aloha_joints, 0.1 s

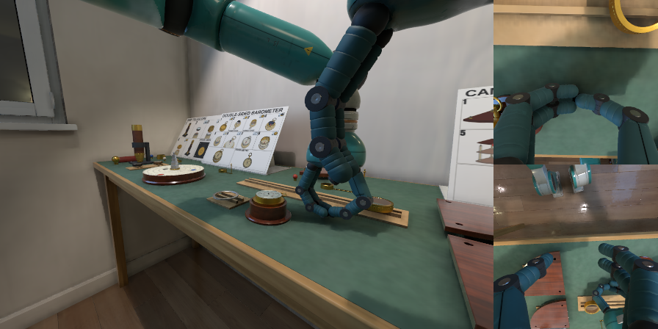R joints 133 40 -75 122 108 -86 30, 319 26 133, 0 0 -100, 15 99 0, 63, tips 0 -40 145, 12 39 146, -12 39 147. L joints 132 54 -108 103 -76 64 -30, 501 98 10, 0 1 -100, -19 -98 0, 0, tips 0 8 128, 12 -5 130, -12 -6 130. Torso joints 355. Base. Camera 169 51 153, 82 54 -17, 55 -83 0
[2.301, 0.936, -1.885, 1.798, -1.325, 1.122, -0.529, 0.00, 0.000, 0.008, 0.128, 0.012, -0.005, 0.130, -0.012, -0.006, 0.130, 2.324, 0.694, -1.303, 2.124, 1.883, -1.498, 0.523, 0.50, 0.000, -0.040, 0.145, 0.012, 0.039, 0.146, -0.012, 0.039, 0.147, 0.355, 0.000, 0.000, 0.000]

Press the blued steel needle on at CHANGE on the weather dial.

[2.286, 0.932, -1.889, 1.798, -1.342, 1.107, -0.523, 0.00, 0.000, 0.007, 0.127, 0.012, -0.003, 0.129, -0.012, -0.003, 0.129, 2.323, 0.694, -1.303, 2.124, 1.883, -1.498, 0.523, 0.50, 0.000, -0.041, 0.145, 0.012, 0.040, 0.146, -0.012, 0.040, 0.147, 0.355, 0.000, 0.000, 0.000]
